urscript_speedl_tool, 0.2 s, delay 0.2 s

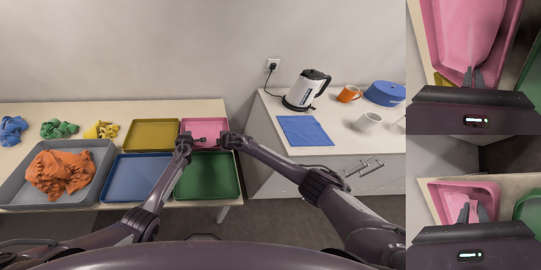R 115 693 528, -2 79 61, 2 61 -79, 19. L -86 693 525, -2 79 61, 3 61 -79, 5. Base. Head 0 50. Camera 721, 0 77 64, 100 0 0

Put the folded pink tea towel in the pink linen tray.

speedl(in_tool([0.003, -0.003, 0.000, 0.00, 0.00, 0.00]), a=5) # right
rq_move(219) # right
speedl(in_tool([-0.002, -0.001, -0.005, 0.00, 0.00, 0.00]), a=5) # left
rq_move(208) # left
set_base([0.000, 0.000, 0.00])
set_head([0.00, 0.00])
